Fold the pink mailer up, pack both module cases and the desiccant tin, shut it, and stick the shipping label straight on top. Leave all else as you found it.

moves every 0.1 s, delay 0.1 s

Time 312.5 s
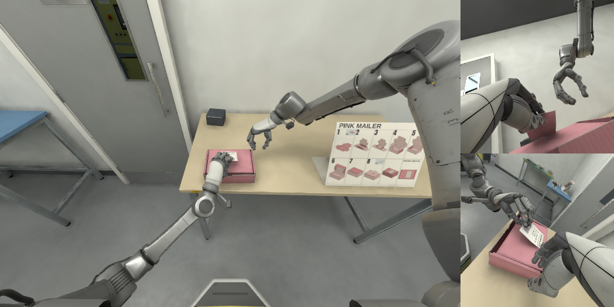C545 R534626384507600493402508517029t515528634i525573636m506574635r489574631e589523325 L498634366540541582500590456000t518455634i525444635m507442635r488440630e417646254 E500545

Lt497491497
Lt497491497
L499499499t497491497
Lt497491497
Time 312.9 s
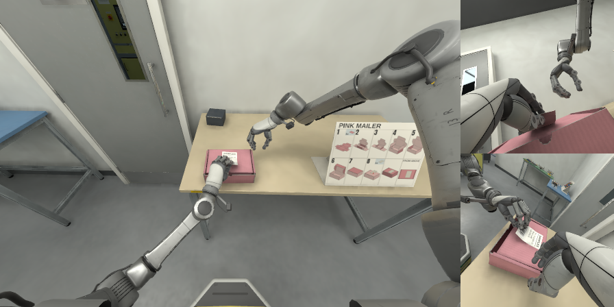C545 R534626384506600493402508517029t515528634i525573636m506574635r489574631e589523325 L498636366540543581500588453000t518455634i525443635m507442635r488440630e418647252 E500545

Lt497491497
Lt497491497
L499498498t497491497
Lt497491497
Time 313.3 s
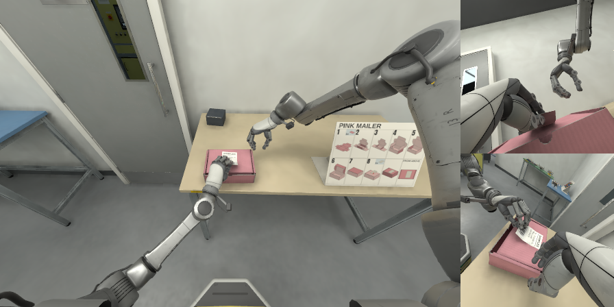C545 R534626384507600493402508517029t515528634i525573636m506574635r489574631e589523325 L498635366540543581500588453000t518455634i525443635m507442635r488440630e418647251 E500545

Lt497491497
Lt497491497
Lt497491497
R493501499 Lt497486494i498508496m499505498
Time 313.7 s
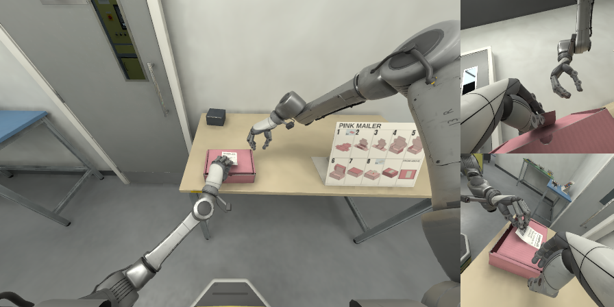C545 R534626384507600493402508517029t515528634i525573636m506574635r489574631e589523325 L498635365540543581500588453000t518455634i525443635m507442635r488440630e418647251 E500545

R475505500e489515508 Lt499476489i497514494m499507497r500501500
R457510501e483525512 Lt500471486i496517492m499509496r500502499
R448513501e477529514 Lt500472486
R448514501e469524514 Lt500472486r500502500
